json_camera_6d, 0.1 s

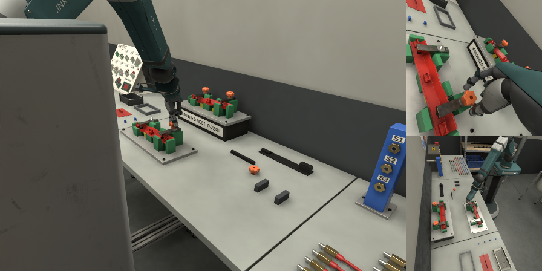R -109 -49 949, -3 91 41, 28 -39 88, 8, tips -3 31 125, 33 63 125, 7 43 72. Base. Camera 445, 3 -91 -42
{"arm": {"position": [-0.109, -0.049, 0.949], "rotation": [-0.960, -0.141, 0.240, 0.277, -0.391, 0.878], "gripper": 0.008, "thumb": [-0.003, 0.031, 0.125], "index": [0.033, 0.063, 0.125], "middle": [0.007, 0.043, 0.072]}, "base": [0.000, 0.000, 0.000]}

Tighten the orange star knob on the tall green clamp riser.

{"arm": {"position": [-0.109, -0.049, 0.949], "rotation": [-0.960, -0.141, 0.241, 0.278, -0.391, 0.878], "gripper": 0.000, "thumb": [0.005, 0.039, 0.124], "index": [0.028, 0.055, 0.124], "middle": [0.007, 0.043, 0.072]}, "base": [0.000, 0.000, 0.000]}
